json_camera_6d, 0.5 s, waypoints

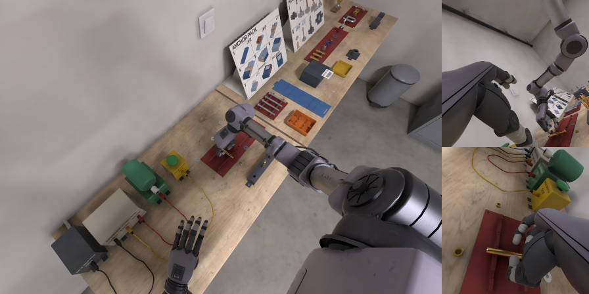R 23 20 928, 8 48 87, -86 48 -18, 9, tips 15 30 108, 22 63 110, 5 43 74, -11 40 66, -27 38 59. L -64 270 620, 28 -57 77, -13 77 62, 96, tips 15 12 123, 26 -105 124, 5 -106 125, -16 -106 122, -40 -102 103. Base. Head -52 63. Camera 1669, 0 -45 -89
{"right": {"position": [0.023, 0.020, 0.928], "rotation": [0.504, 0.737, -0.450, -0.860, 0.476, -0.185], "gripper": 0.009, "thumb": [0.015, 0.030, 0.108], "index": [0.022, 0.063, 0.110], "middle": [0.005, 0.043, 0.074], "ring": [-0.011, 0.040, 0.066], "little": [-0.027, 0.038, 0.059]}, "left": {"position": [-0.064, 0.270, 0.620], "rotation": [0.950, 0.277, -0.141, -0.133, 0.772, 0.622], "gripper": 0.096, "thumb": [0.015, 0.012, 0.123], "index": [0.026, -0.105, 0.124], "middle": [0.005, -0.106, 0.125], "ring": [-0.016, -0.106, 0.122], "little": [-0.040, -0.102, 0.103]}, "base": [0.000, 0.000, 0.000], "head": [-0.900, 1.099]}

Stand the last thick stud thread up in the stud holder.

{"right": {"position": [0.017, 0.018, 0.933], "rotation": [0.544, 0.697, -0.467, -0.835, 0.503, -0.222], "gripper": 0.010, "thumb": [0.015, 0.029, 0.108], "index": [0.023, 0.063, 0.109], "middle": [0.005, 0.043, 0.074], "ring": [-0.012, 0.040, 0.064], "little": [-0.027, 0.038, 0.059]}, "left": {"position": [-0.064, 0.270, 0.619], "rotation": [0.952, 0.270, -0.143, -0.128, 0.776, 0.618], "gripper": 0.096, "thumb": [0.015, 0.012, 0.123], "index": [0.026, -0.105, 0.124], "middle": [0.005, -0.106, 0.125], "ring": [-0.016, -0.106, 0.122], "little": [-0.040, -0.102, 0.103]}, "base": [0.000, 0.000, 0.000], "head": [-0.900, 1.099]}
